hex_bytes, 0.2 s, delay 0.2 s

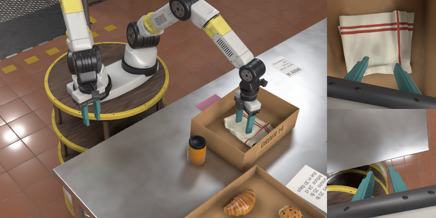R -249 1138 1254, 0 100 0, -76 0 -65, 36. L 336 1228 1328, 1 100 -2, 42 -2 -91, 62. Camera 1281, 1 65 76, 100 -1 0

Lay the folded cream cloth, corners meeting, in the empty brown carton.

7FF7FC7FE800800800AA17CD8247D48277F6B816F8
